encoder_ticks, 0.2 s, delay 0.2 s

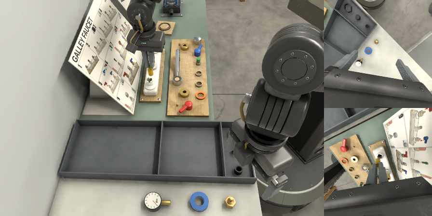R joints 108 18 -128 74 -64 25 -87, 627 -241 153, 0 0 -100, 80 -60 0, 7. L joints 111 24 -110 78 -83 20 142, 603 250 239, 0 0 -100, 0 100 0, 110. Torso joints 783. Camera 838 406 761, -22 -58 -78, -90 42 -7
3275,2255,596,2892,1324,2329,1061,7,3306,2326,801,2936,1098,2280,3659,110,783

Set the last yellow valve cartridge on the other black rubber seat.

3244,2254,604,2861,1328,2315,946,5,3304,2327,801,2937,1100,2279,3660,110,785
